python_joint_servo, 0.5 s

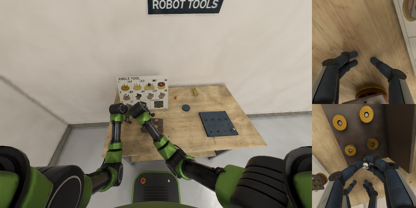R joints -42 19 98 -29 -94 -134, 495 90 84, -6 1 -100, -98 21 6, 4, tips 0 -10 145, 12 11 147, -12 10 147. L joints 3 5 107 22 -79 147, 544 203 33, 0 0 -100, 84 -53 0, 28, tips 0 23 146, 12 -22 147, -12 -22 146. Torso joints 607. Base. Head 0 52. Camera 109 1 786, 62 0 -79, 0 -100 0
right.servo_j([-0.736, 0.339, 1.712, -0.509, -1.633, -2.338])
right.gripper.move(0.004)
right.move_thumb(0.000, -0.010, 0.145)
right.move_index(0.012, 0.011, 0.147)
right.move_middle(-0.012, 0.010, 0.147)
left.servo_j([0.048, 0.094, 1.875, 0.386, -1.383, 2.572])
left.gripper.move(0.028)
left.move_thumb(0.000, 0.023, 0.146)
left.move_index(0.012, -0.022, 0.147)
left.move_middle(-0.012, -0.022, 0.146)
torso.move(0.607)
base.move(0.000, 0.000, 0.000)
head.move(0.001, 0.901)

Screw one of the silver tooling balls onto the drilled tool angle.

right.servo_j([-0.734, 0.333, 1.719, -0.509, -1.632, -2.340])
right.gripper.move(0.000)
right.move_thumb(0.000, -0.006, 0.144)
right.move_index(0.012, 0.007, 0.146)
right.move_middle(-0.012, 0.009, 0.146)
left.move_index(0.012, -0.023, 0.147)
head.move(-0.001, 0.901)
